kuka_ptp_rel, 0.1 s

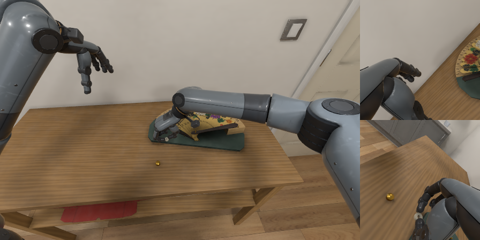R joints 82 27 -84 82 114 -49 -47, 522 128 76, 0 0 -100, -26 97 0, 3, tips 17 31 108, 25 57 109, 6 44 65, -13 41 58. L joints 29 62 7 127 62 -105 37, 516 319 347, 0 0 -100, -100 0 0, 96, tips 17 13 122, 29 -106 123, 6 -107 125, -18 -107 121. Torso joints 660. Base. Head 8 45. Camera 131 12 597, 70 10 -71, 14 -99 0

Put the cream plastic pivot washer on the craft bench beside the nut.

R: PTP_REL {A1 0.78, A2 -1.10, A3 -1.68, A4 0.14, A5 0.04, A6 1.97, A7 1.33}
R: GRIP(0.0)
L: PTP_REL {A1 -0.07, A2 -0.02, A3 0.03, A4 0.14, A5 -0.02, A6 -0.03, A7 0.07}
